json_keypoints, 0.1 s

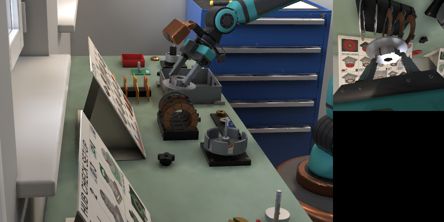R 644 341 177, 52 38 -76, -64 77 -6, 65. Base. Camera 531 2014 676, 8 -94 -34, -99 -10 3
{"arm": {"points": [581.0, 295.3, 268.4, 670.9, 308.2, 179.2, 616.7, 373.1, 174.2]}, "base": [0.0, 0.0, 0.000]}

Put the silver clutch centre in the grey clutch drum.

{"arm": {"points": [541.9, 352.2, 271.7, 620.0, 385.1, 178.8, 561.2, 431.1, 175.8]}, "base": [0.0, -0.1, 0.000]}
